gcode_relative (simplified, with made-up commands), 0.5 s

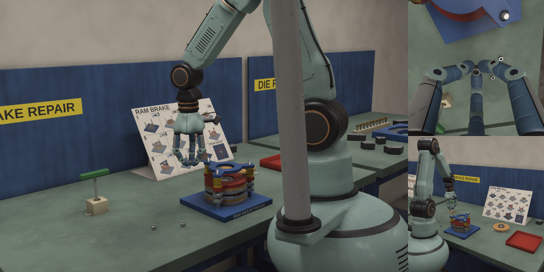R 355 66 164, 0 -2 -100, -56 83 -2, 8, tips 0 -11 147, 10 6 146, -11 7 146. Base. Camera -452 895 491, 66 -72 -21, -74 -67 -3

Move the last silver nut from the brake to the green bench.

G91 G1 X30.2 Y64.4 Z-99.9 A0.0 B0.0 C0.0 S0.0
